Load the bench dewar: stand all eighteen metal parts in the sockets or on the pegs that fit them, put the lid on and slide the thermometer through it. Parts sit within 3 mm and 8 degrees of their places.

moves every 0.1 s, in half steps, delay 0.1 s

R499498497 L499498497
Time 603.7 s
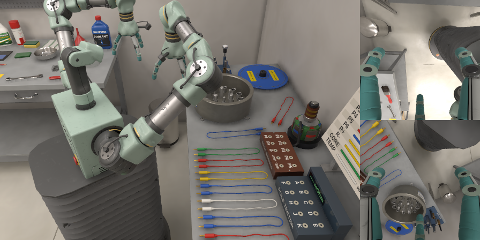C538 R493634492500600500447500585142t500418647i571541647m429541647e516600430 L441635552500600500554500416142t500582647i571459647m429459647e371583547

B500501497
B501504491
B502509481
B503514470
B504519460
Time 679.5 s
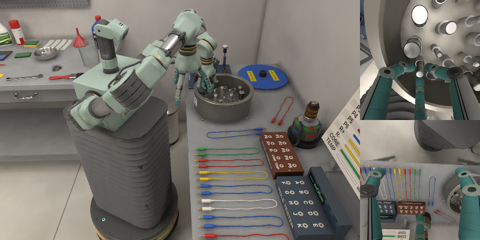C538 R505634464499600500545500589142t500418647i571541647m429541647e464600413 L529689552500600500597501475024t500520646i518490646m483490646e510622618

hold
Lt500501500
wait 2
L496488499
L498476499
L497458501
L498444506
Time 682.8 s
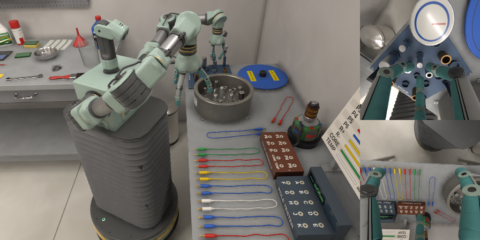C538 R505634464499600500545500589142t500418647i571541647m429541647e464600413 L552686637500600500598500480027t500522646i518490646m481490647e481633638

L498536499500500500500
L498524499
L496512500
L496504499
hold
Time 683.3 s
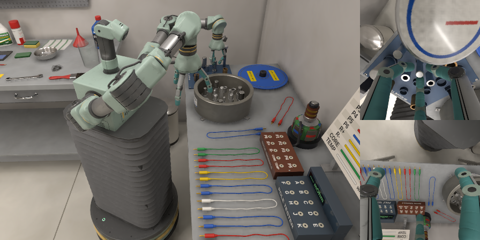C538 R505634464499600500545500589142t500418647i571541647m429541647e464600413 L552694638500600500598500480027t500522646i518490646m481490647e481636638

hold
Lt500498500i498501500m502501500
Lt500490500i491505500m505502500
Lt500490500i496502500
Lt500495500i495502500m505503500
Lt500497500i496502500m505503500
Lt500498499i497502498m503502498
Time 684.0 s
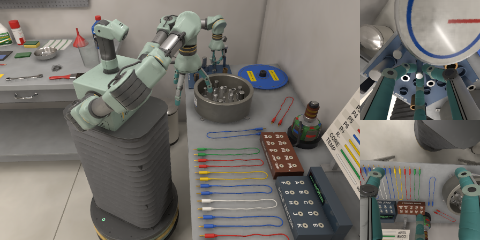C538 R505634464499600500545500589142t500418647i571541647m429541647e464600413 L552694638500600500598500480015t500513647i513492647m486491647e481636638

Lt500488494i485508491m514508491
Lt500480488i476513483m523513483
Li477513484m523513484
L496488499
L496476499t500482489i476514482m523514483
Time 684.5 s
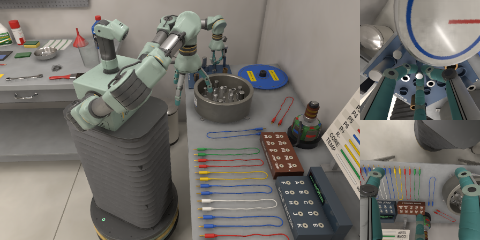C538 R505634464499600500545500589142t500418647i571541647m429541647e464600413 L552694638500600500598500480010t500511645i511493646m488493646e481636638

L498458499m524514483
L497442501t500481489e508490495
L497420501
L496402499
L493386489
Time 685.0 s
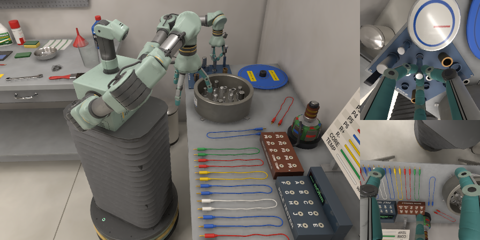C538 R505634464499600500545500589142t500418647i571541647m429541647e463600413 L552687638500600500598500480010t500511645i511494646m488493646e482634638

L494380475
L497392445
L501414417e523460479
L503444393
L506468381500502500500
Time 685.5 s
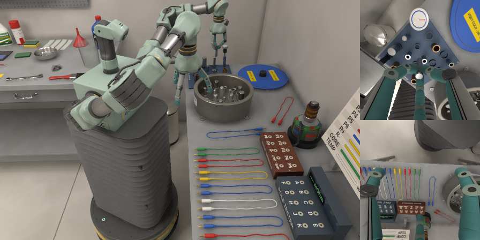C538 R505634464499600500545500589142t500418647i571541647m429541647e463600413 L552666632500600500598500480010t500511645i511494646m488493646e483623634

L504486374
L501494370
L500496368498502499500
L502496368498502499500
L504494367e559494466
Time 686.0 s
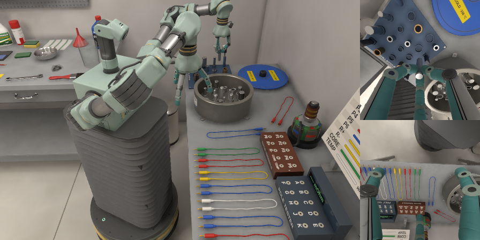C538 R505634464499600500545500589142t500418647i571541647m429541647e464600413 L554662607500600501598500479010t500511645i511494646m488493646e490622631

L505494365498502499500
L502496367498502499500
L502498368498504499500
L503498371
L503500369
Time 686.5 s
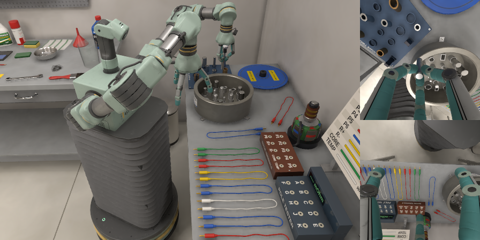C538 R505634464499600500545500589142t500418647i571541647m429541647e464600413 L555662581500600501597500477010t500511645i511494646m488493646e501618623

L504498367498502499500
L505498365e559464420
L505498365498502499500
L507498366
L506498368
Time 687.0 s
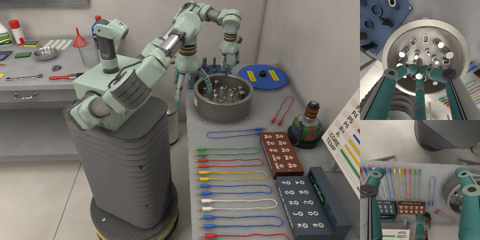C538 R505634464499600500545500589142t500418647i571541647m429541647e464600413 L556663555500600501597501476009t500511645i511494646m488493646e512610608

L505498370
L504512380
L503532394e547504419
L502552424
L501564451
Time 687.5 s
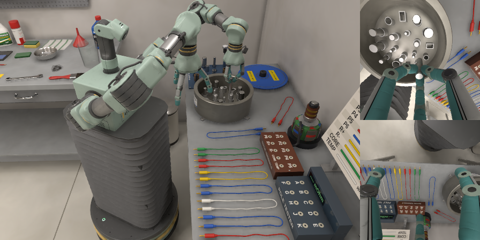C538 R505634464499600500545500589142t500418647i571541647m429541647e464600413 L558665530500600501597501475009t500511645i511494646m488493646e521604590

L498562476
L495556490
L495542496
L496530499
L496518499
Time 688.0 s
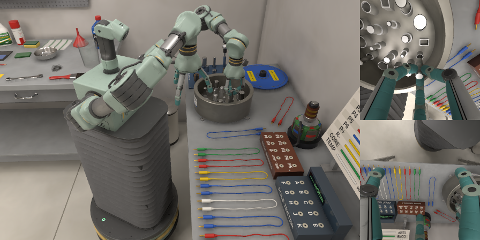C538 R505634464499600500545500589142t500418647i571541647m429541647e464600413 L558677524500600500597500475009t500511645i511494646m488493646e526609586

hold
hold
hold
hold
L498498499498502499500i477515483m524513484
L498500499497502501500
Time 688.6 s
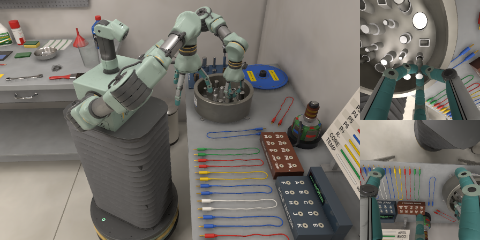C538 R505634464499600500545500589142t500418647i571541647m429541647e464600413 L558680524500600500597500475009t500511645i511494646m488493646e527611586

L498504499
L498504499
L498506499499500502500
L497506501
L496506500
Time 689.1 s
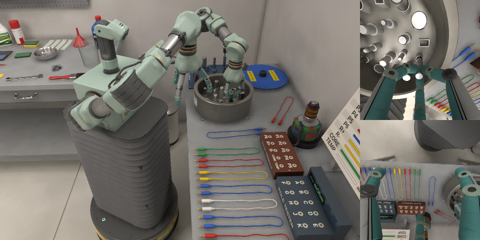C538 R505634464499600500545500589142t500418647i571541647m429541647e464600413 L558681524499600499597501475009t500511645i512494646m488493646e528612587

L496506500
L496506499
L496508499
L498512499
L498514499
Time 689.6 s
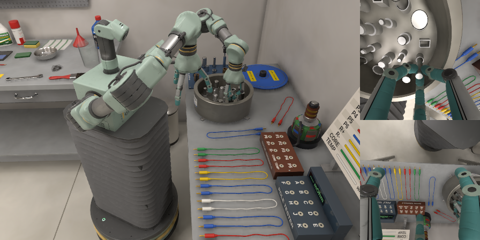C538 R505634464499600500545500589142t500418647i571541647m429541647e464600413 L558683524498600499597501475009t500511645i512494646m488493646e528613587

L498516499
L496516499e511518500
L496516500
L496514500
L496510499
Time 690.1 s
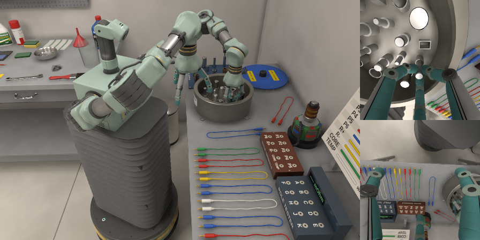C538 R505634464499600500545500589142t500418647i571541647m429541647e464600413 L558686524499600499597501475009t500511645i512494646m488493646e529615587

L496506499
L496502499
L498500499
hold
L498498499t500482489i476514482m522513484
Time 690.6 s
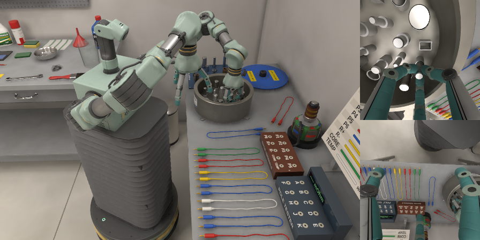C538 R505634464499600500545500589142t500418647i571541647m429541647e464600413 L558689524498600499597501475009t500511645i512494646m488493646e530616587

hold
hold
Lt500490495i487507492m512507493
Lt500499500i500501500m501500500
Lt500502500i501500500m499499500
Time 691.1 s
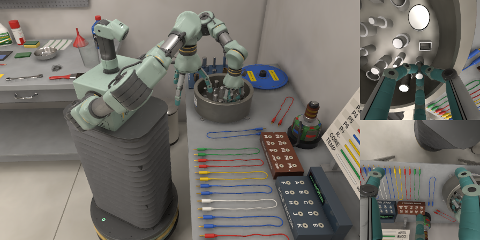C538 R505634464499600500545500589142t500418647i571541647m429541647e464600413 L558689524498600499597501475010t500511646i512494646m488493646e530616587

Lt500503500i502499500m498499500
Lt500503499i502499499m497499499
Lt500507500i505497500m495497500
Lt500507500
Lt500505501
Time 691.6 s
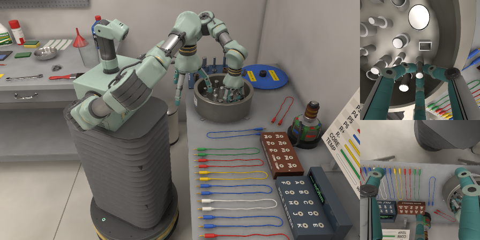C538 R505634464499600500545500589142t500418647i571541647m429541647e464600413 L558689524498600499597501475017t500515646i514492646m485491646e530616587

Li502498500
hold
Lt500501500
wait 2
L496488499
L496478500
L496458500
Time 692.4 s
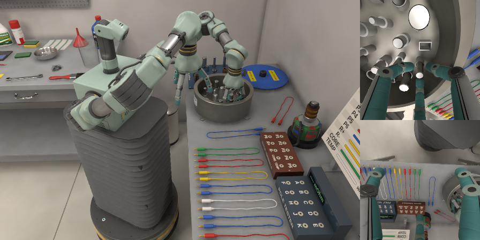C538 R505634464499600500545500589142t500418647i571541647m429541647e464600413 L558688524498600499597501475029t500522646i519489646m481489646e530616587

L496444505
L496432522
L494428545
L494442574500496500500
L491460599500492500500e459508577
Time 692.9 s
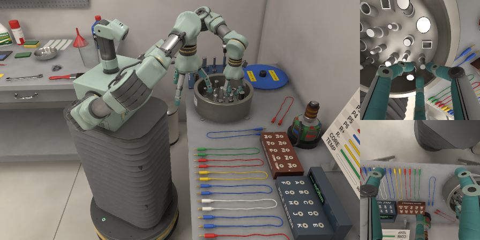C538 R505634464499600500545500589142t500418647i571541647m429541647e464600413 L558677528499600499597501475029t500522646i519489646m481489646e526611589

L492480614500484500500
L491490622500476500500
L492496625502468501500
L492496625502462501500
L492496625502458501500e454546579
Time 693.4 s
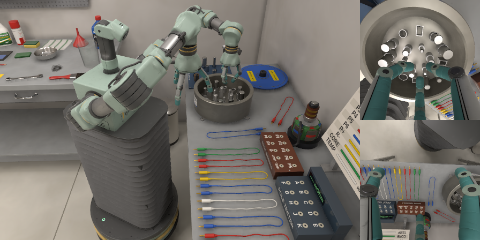C538 R505634464499600500545500589142t500418647i571541647m429541647e464600413 L557674548499600498599501486029t500522646i519489646m481489646e516615607

L493496623503454499500
L494496621504452500500
L494498619504452500500
L495498618504452501500
L493498617502452501500e461562547
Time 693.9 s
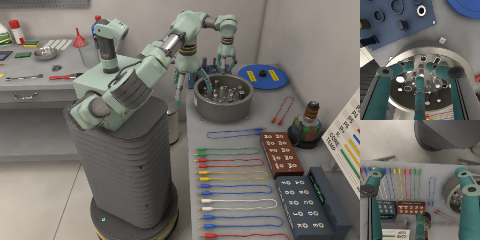C538 R505634464499600500545500589142t500418647i571541647m429541647e464600413 L556674575500600498598501519029t500522646i519489646m481489646e506625622

L492498614502450501500
L493498612503450499500
L493498606504454500500
L492496597504458500500
L491496599504460501500e463502520
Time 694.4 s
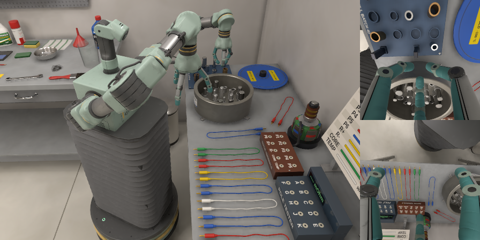C538 R505634464499600500545500589142t500418647i571541647m429541647e464600413 L555674597500600498587501550029t500522646i519489646m481489646e499638631

L489496611504458501500
L489496624504456501500
L486496631503456499500
L486498629503460499500
L487498627503466499500
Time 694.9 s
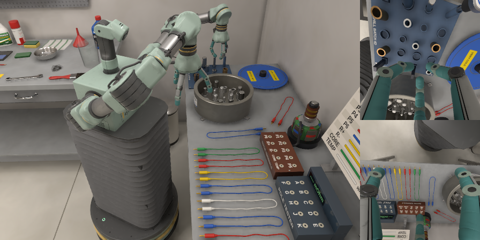C538 R505634464499600500545500589142t500418647i571541647m429541647e464600413 L554674620500600499569501573029t500522646i519489646m481489646e490636635

L490502624502476501500
L492510621502486501500
L491526610
L490548590
L491564565
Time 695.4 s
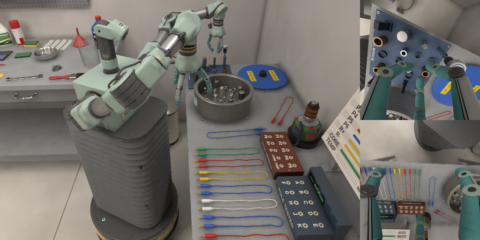C538 R505634464499600500545500589142t500418647i571541647m429541647e464600413 L553677644499600499558501581029t500522646i519489646m481489646e485633637

L494570538
L496568518
L498558506e497534508
L496548500
L498534499
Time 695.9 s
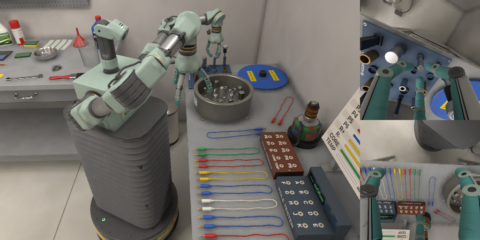C538 R505634464499600500545500589142t500418647i571541647m429541647e464600413 L552690651500600500558500581029t500522646i519489646m481489646e483639638

L496522499
hold
L496502499
hold
hold
hold
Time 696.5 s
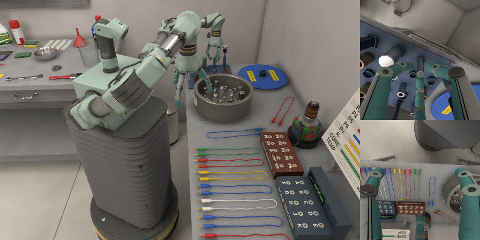C538 R505634464499600500545500589142t500418647i571541647m429541647e464600412 L552694651500600500558500581029t500522646i519489646m481489646e483641639

L497496501t500496500i497502500m503502500
Lt500489500i491505500m509506500
Lt500494498i492504497m508505497
Lt500498500i498501500m502501500
Lt500499500i499501500m502501500
Lt500488495i486508493m514508493
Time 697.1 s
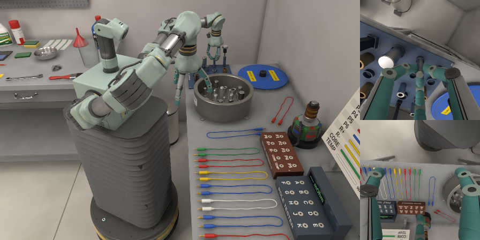C538 R505634464499600500545500589142t500418647i571541647m429541647e464600412 L552694651500600500558500581015t500515646i514492646m486492646e483641639

Lt500479488i475514482m525514482
Lt500479487i474515481m526515480
hold
L496486499t500480488i474515481
L496474499t500479488i474515480m526515480
L496454499t500479487m527515479
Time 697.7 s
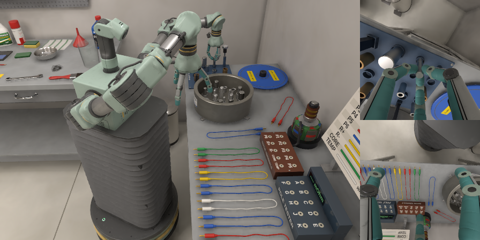C538 R505634464499600500545500589142t500418647i571541647m429541647e464600412 L552694651500600500558500581010t500512645i511494645m489494645e483641639

L497438497t500478487i473515479
L496414499t500478486i472516478m528516477
L496398499
L496386488
L498384471501504498500
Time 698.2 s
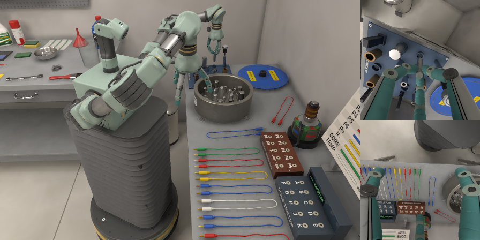C538 R505634464499600500545500589142t500418647i571541647m429541647e464600412 L552682651500600500558500581010t500512645i511493645m489494645e484636638

L501398441501512498500
L505418412500520500500
L505450389500528500500e514480486
L503474375500532500500
L505490370498538499500
